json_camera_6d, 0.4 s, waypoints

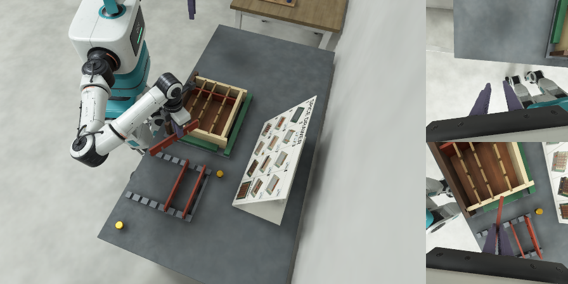R -130 -35 1020, 0 51 86, 62 67 -40, 7. L -101 -633 1327, 0 51 86, -13 85 -50, 34. Base. Camera 1021, 0 -51 -86
{"right": {"position": [-0.130, -0.035, 1.020], "rotation": [0.783, -0.534, 0.319, 0.622, 0.674, -0.398], "gripper": 0.007}, "left": {"position": [-0.101, -0.633, 1.327], "rotation": [0.991, 0.112, -0.066, -0.130, 0.854, -0.503], "gripper": 0.034}, "base": [0.000, 0.000, 0.000]}

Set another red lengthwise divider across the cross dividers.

{"right": {"position": [-0.069, -0.119, 1.071], "rotation": [0.984, -0.153, 0.091, 0.178, 0.848, -0.500], "gripper": 0.000}, "left": {"position": [-0.101, -0.633, 1.327], "rotation": [0.991, 0.113, -0.066, -0.130, 0.854, -0.504], "gripper": 0.034}, "base": [0.000, 0.000, 0.000]}
